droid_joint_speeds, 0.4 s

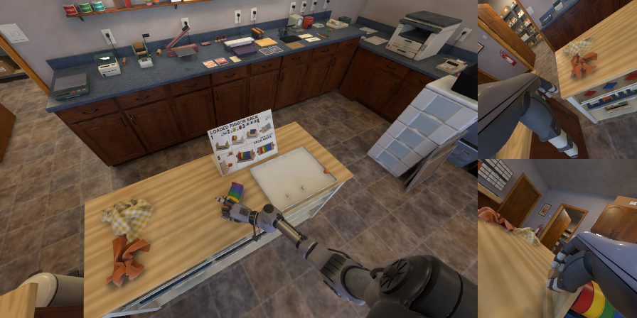R joints -3 14 76 107 -31 -98, 496 -216 70, 55 34 -76, 69 33 64, 19, tips 13 26 126, 21 59 125, 5 60 125, -20 145 97, -44 122 86. L joints -35 50 127 19 -50 37, 352 401 225, 0 0 -100, -100 0 0, 96, tips 15 12 123, 26 -105 124, 5 -106 125, -16 -106 122, -40 -102 103. Torso joints 599. Base. Head -42 52. Camera 216 -50 946, 46 -41 -79, -67 -74 0

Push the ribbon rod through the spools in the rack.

[0.00, 0.00, 0.00, 0.00, 0.00, 0.00, 0.55, 0.014, -0.099, 0.008, 0.004, 0.035, 0.006, 0.000, 0.038, 0.007, 0.000, 0.000, 0.000, 0.000, 0.000, 0.000, -0.01, 0.01, 0.00, 0.00, 0.01, 0.01, 0.00, 0.000, 0.000, 0.000, 0.000, 0.000, 0.000, 0.000, 0.000, 0.000, 0.000, 0.000, 0.000, 0.000, 0.000, 0.000, 0.000, 0.000, 0.000, 0.000, 0.00, 0.00]
